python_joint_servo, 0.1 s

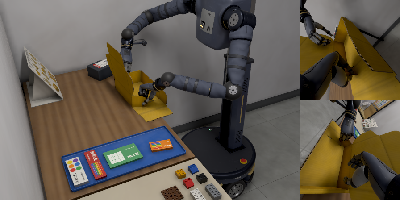R joints 57 49 -68 101 75 -48 -36, 557 -142 915, 29 -3 -96, 24 97 5, 39, tips 15 20 125, 21 74 125, 4 74 125, -12 74 121, -27 77 109. L joints 22 26 -38 100 48 -52 -58, 537 63 826, 50 -3 -87, -10 99 -9, 0, tips 6 -33 121, 19 -38 121, 6 -45 63, -11 -43 56, -22 -42 51. Torso joints 727. Base. Camera 1060 1441 1733, -32 -79 -52, -91 40 -5
right.servo_j([0.995, 0.848, -1.191, 1.765, 1.314, -0.836, -0.622])
right.gripper.move(0.039)
right.move_thumb(0.015, 0.020, 0.125)
right.move_index(0.021, 0.074, 0.125)
right.move_middle(0.004, 0.074, 0.125)
right.move_ring(-0.012, 0.074, 0.121)
right.move_little(-0.027, 0.077, 0.109)
left.servo_j([0.376, 0.454, -0.659, 1.742, 0.843, -0.905, -1.010])
left.gripper.move(0.000)
left.move_thumb(0.006, -0.033, 0.121)
left.move_index(0.019, -0.038, 0.121)
left.move_middle(0.006, -0.045, 0.063)
left.move_ring(-0.011, -0.043, 0.056)
left.move_little(-0.022, -0.042, 0.051)
torso.move(0.727)
base.move(0.000, 0.000, 0.000)

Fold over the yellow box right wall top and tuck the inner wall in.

right.servo_j([1.020, 0.788, -1.184, 1.725, 1.329, -0.944, -0.382])
right.move_thumb(0.015, 0.019, 0.124)
right.move_middle(0.004, 0.074, 0.126)
right.move_ring(-0.012, 0.075, 0.121)
left.servo_j([0.378, 0.453, -0.660, 1.738, 0.841, -0.906, -1.011])
left.move_thumb(0.016, -0.064, 0.107)
left.move_index(0.024, -0.016, 0.105)
left.move_little(-0.022, -0.042, 0.050)
